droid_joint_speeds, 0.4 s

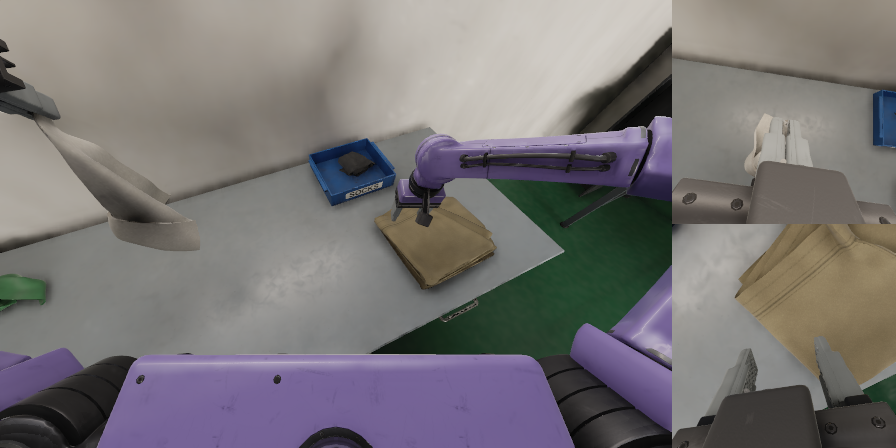R joints 134 42 41 117 -52 -71 78, 463 -190 962, 9 0 -100, -1 -100 0, 60. L joints 118 79 116 118 -30 -153 116, 410 395 1287, 57 23 -79, 37 -93 0, 5. Torso joints 750. Base. Head 0 57. Camera 120 0 1452, 54 0 -84, 0 -100 0

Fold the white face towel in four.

[0.00, 0.00, 0.00, 0.00, 0.00, 0.00, 0.00, 0.36, 0.00, 0.00, 0.00, 0.00, 0.00, 0.00, 0.00, 0.93, 0.000, 0.000, 0.000, 0.000, 0.00, 0.00]
